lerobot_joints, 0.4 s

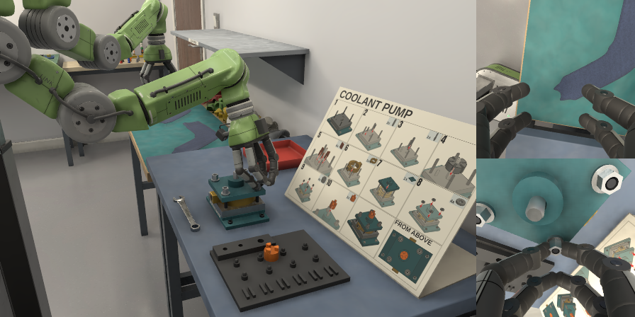R joints -24 0 32 72 119 119 116, 536 -95 92, 26 -27 -93, 72 69 0, 6, tips 18 -10 147, 18 12 146, -18 5 145, -18 -4 145. L joints 59 -9 61 62 117 151 -99, 296 560 172, 0 0 -100, 92 39 0, 55, tips 19 35 146, 18 -36 146, -18 -35 147, -18 35 146. Torso joints 847. Base. Camera 369 -899 481, 13 92 -38, 99 -14 -1
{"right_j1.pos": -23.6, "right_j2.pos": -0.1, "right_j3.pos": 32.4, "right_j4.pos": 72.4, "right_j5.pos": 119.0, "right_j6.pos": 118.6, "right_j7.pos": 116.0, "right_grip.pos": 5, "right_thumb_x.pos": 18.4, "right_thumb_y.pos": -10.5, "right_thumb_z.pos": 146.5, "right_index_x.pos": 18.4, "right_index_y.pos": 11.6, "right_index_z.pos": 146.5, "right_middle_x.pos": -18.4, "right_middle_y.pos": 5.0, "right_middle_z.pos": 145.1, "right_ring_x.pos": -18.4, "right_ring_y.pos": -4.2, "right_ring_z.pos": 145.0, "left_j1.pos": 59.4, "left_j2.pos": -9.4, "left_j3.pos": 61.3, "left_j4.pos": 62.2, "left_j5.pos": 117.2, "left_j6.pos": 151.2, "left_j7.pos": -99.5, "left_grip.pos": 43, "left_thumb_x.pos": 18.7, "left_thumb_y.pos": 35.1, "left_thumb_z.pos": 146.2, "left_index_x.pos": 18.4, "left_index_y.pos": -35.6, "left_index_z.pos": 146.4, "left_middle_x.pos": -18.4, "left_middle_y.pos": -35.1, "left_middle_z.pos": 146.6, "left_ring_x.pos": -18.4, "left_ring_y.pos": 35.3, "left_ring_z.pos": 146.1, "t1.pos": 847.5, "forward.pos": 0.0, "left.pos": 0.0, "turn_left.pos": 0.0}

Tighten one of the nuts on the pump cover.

{"right_j1.pos": -24.0, "right_j2.pos": 2.4, "right_j3.pos": 31.7, "right_j4.pos": 70.0, "right_j5.pos": 115.9, "right_j6.pos": 122.5, "right_j7.pos": 122.1, "right_grip.pos": 0, "right_thumb_x.pos": 18.7, "right_thumb_y.pos": 20.6, "right_thumb_z.pos": 126.8, "right_index_x.pos": 18.4, "right_index_y.pos": -30.7, "right_index_z.pos": 116.8, "right_middle_x.pos": -18.4, "right_middle_y.pos": -32.0, "right_middle_z.pos": 116.7, "right_ring_x.pos": -18.4, "right_ring_y.pos": 32.6, "right_ring_z.pos": 115.9, "left_j1.pos": 59.4, "left_j2.pos": -9.3, "left_j3.pos": 61.2, "left_j4.pos": 62.1, "left_j5.pos": 117.2, "left_j6.pos": 151.2, "left_j7.pos": -99.4, "left_grip.pos": 43, "left_thumb_x.pos": 18.7, "left_thumb_y.pos": 34.9, "left_thumb_z.pos": 146.2, "left_index_x.pos": 18.4, "left_index_y.pos": -36.2, "left_index_z.pos": 146.3, "left_middle_x.pos": -18.4, "left_middle_y.pos": -34.9, "left_middle_z.pos": 146.6, "left_ring_x.pos": -18.4, "left_ring_y.pos": 35.4, "left_ring_z.pos": 146.2, "t1.pos": 847.5, "forward.pos": 0.1, "left.pos": -0.1, "turn_left.pos": 0.0}
